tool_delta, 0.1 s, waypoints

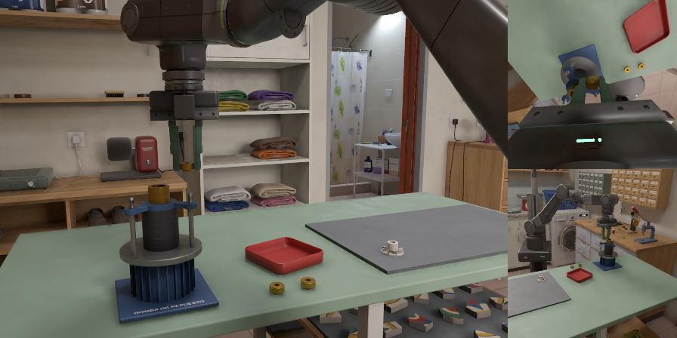R -115 101 719, 0 100 -1, 99 0 14, 24. Camera 318, 0 16 99, 100 1 0

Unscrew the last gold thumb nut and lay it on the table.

R490557506500501525497
